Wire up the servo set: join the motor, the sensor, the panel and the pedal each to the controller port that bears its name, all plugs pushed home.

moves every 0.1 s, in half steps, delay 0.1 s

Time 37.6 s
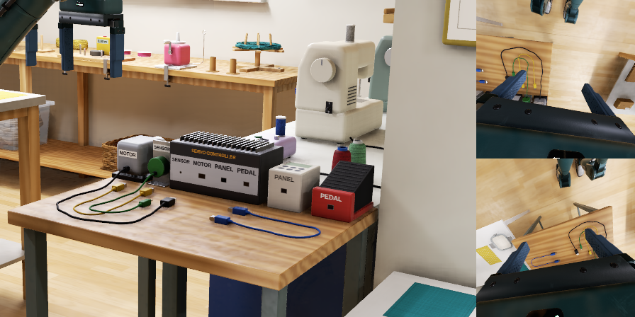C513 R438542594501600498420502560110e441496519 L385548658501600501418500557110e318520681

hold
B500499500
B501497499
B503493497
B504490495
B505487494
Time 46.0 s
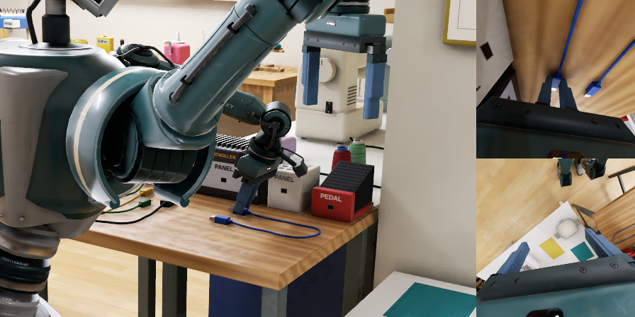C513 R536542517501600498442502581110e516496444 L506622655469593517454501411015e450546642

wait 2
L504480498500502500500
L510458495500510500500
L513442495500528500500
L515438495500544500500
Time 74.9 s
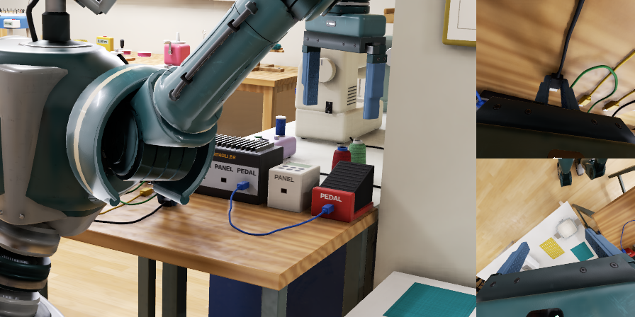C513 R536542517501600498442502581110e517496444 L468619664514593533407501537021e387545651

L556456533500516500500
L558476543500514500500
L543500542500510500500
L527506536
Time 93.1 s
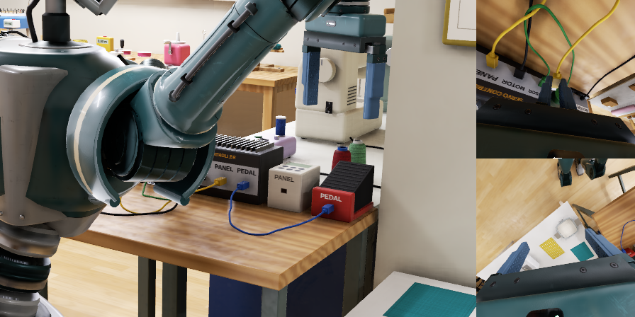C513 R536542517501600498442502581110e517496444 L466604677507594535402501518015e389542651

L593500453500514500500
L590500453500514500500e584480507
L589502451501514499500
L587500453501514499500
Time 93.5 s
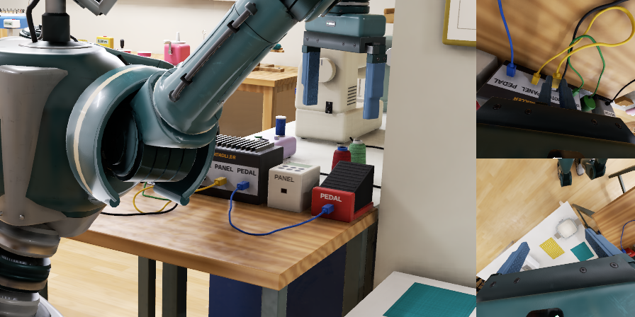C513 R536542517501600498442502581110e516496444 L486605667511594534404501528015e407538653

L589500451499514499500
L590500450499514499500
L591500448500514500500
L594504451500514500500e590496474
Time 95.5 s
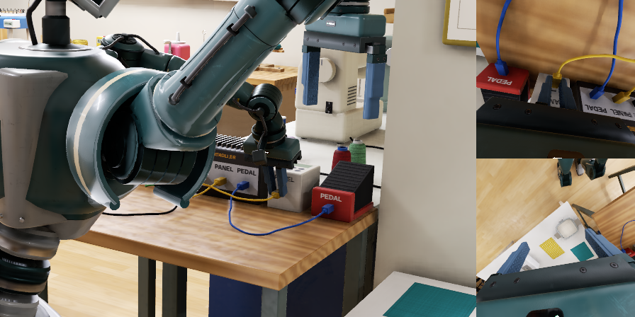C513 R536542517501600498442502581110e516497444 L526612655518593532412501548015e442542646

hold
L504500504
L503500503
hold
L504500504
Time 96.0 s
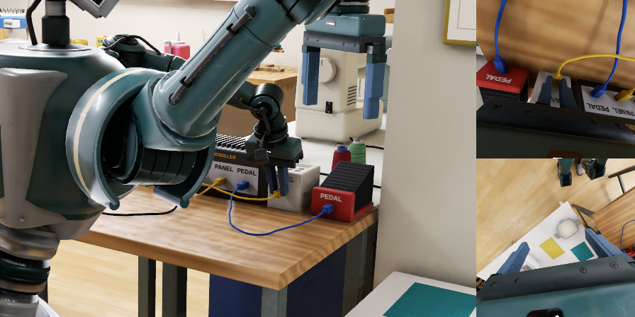C513 R536542517501600498442502581110e516497444 L526612656518593532412501547015e443542645

L507500510
L512502514
L515502516
L515502516
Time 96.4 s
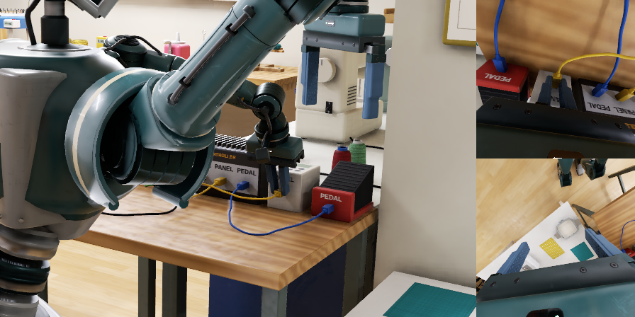C513 R536542516501600498442502581110e516497444 L527612658517593531412500547015e444543645

L510502512
hold
L507502507
L504500501
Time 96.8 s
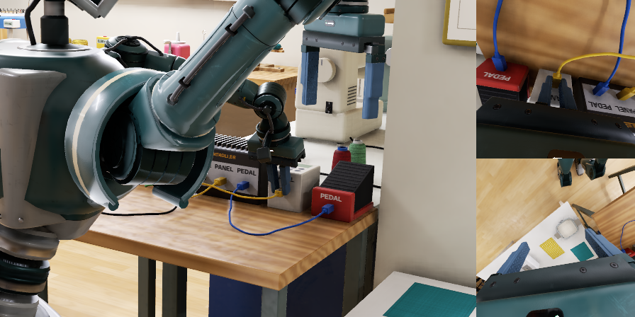C513 R536542516501600498442502581110e516497444 L527612658517594531412500547015e445543644

hold
hold
hold
L504500498500500497509
L504500496
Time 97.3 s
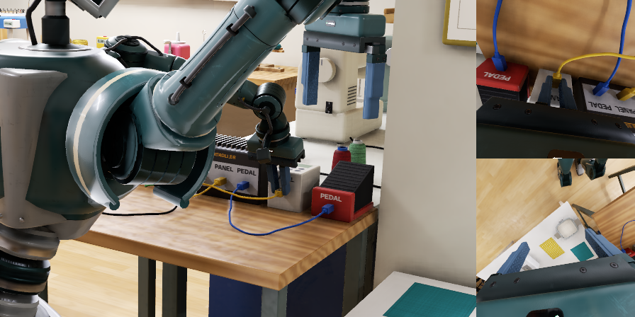C513 R536542517501600498442502581110e516497444 L527612658517593532412501547015e444543645

L503500494
L501500493500500500509
hold
L501500493500502500509
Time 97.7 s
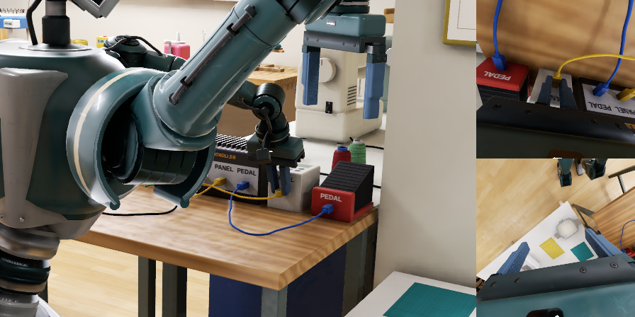C513 R536542517501600498442502581110e516497444 L527612658518593532411501546016e444543645

hold
L501500493499500499509
hold
hold
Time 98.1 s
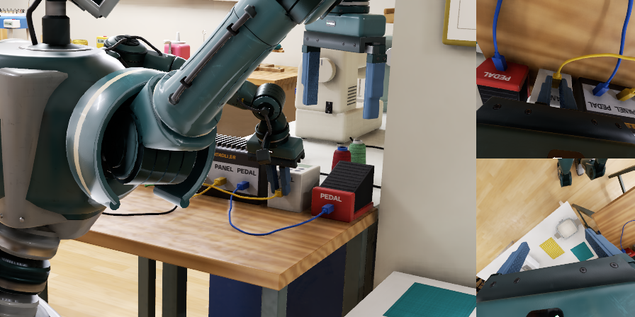C513 R536542517501600498442502581110e516497444 L527612658518593533411501546016e444543645

L503500494499502501515
L503500494499502501504
L500496497500500500530
L494480492
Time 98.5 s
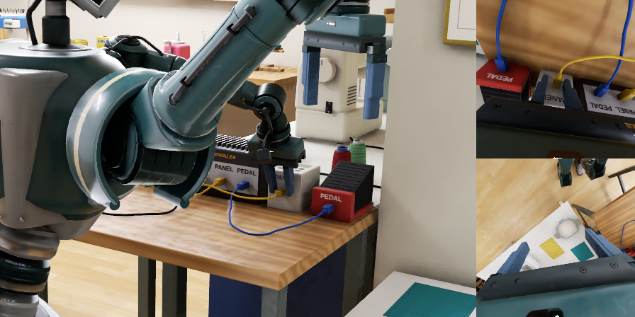C513 R536542516501600498442502581110e516497444 L528612657518593532412501547027e444543645

L490456485
L481432480
L469418477
L454416485
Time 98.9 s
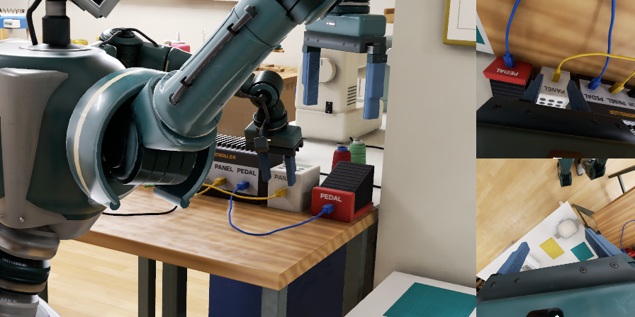C513 R536542517501600498442502581110e516497444 L524601653518593532412501547055e439536646

L443424491e444458513
L433432498
L431440501
L438450502
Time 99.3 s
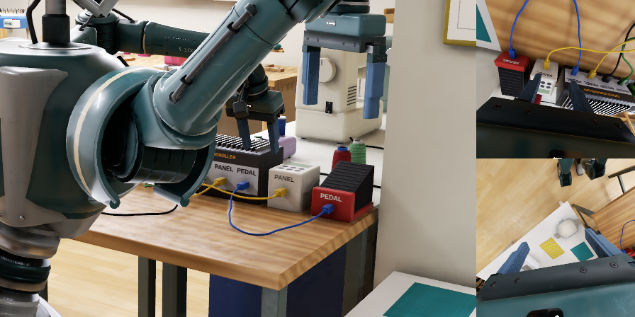C513 R536542517501600498442502581110e516496444 L512584651519593532412501547055e425528649

L449460502
L466470501
L480480501
L490492502
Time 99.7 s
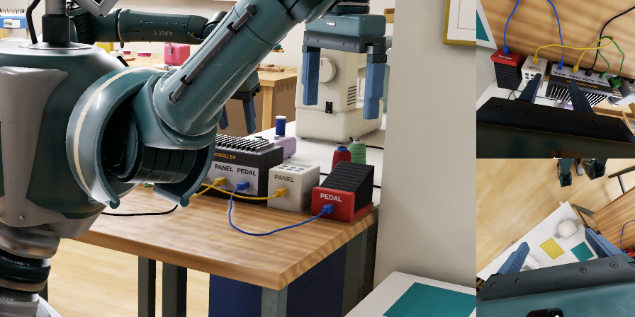C513 R536542517501600498442502581110e516496444 L502576651519593532412501547055e417526650

L497498500
hold
hold
hold
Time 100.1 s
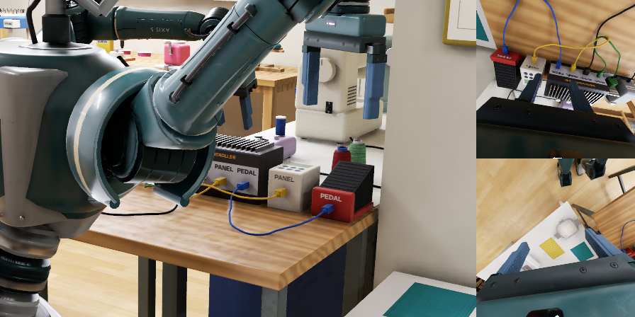C513 R536542517501600498442502581110e516496444 L501576651518593532412501547055e417526650

hold
hold
hold
hold
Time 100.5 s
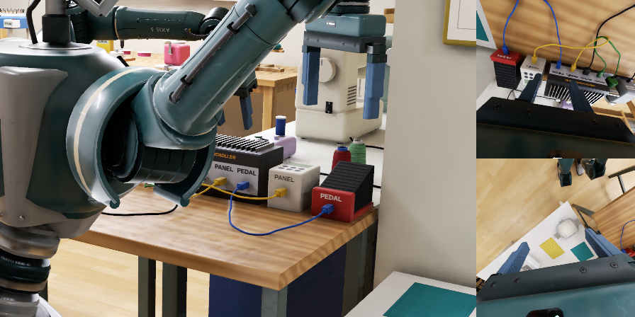C513 R536542517501600498442502581110e516496444 L501576651518593532412501547055e417526650

hold
hold
hold
hold
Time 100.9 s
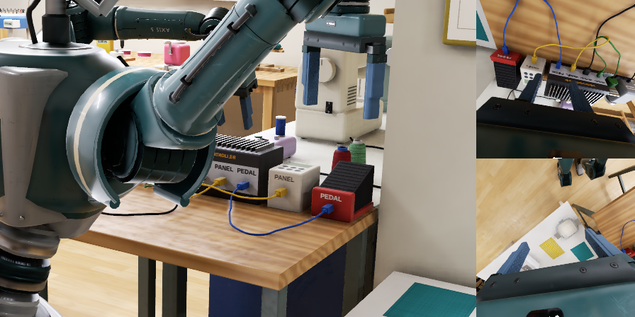C513 R536542517501600498442502581110e516496444 L501576651518593532412501547055e417526650

done
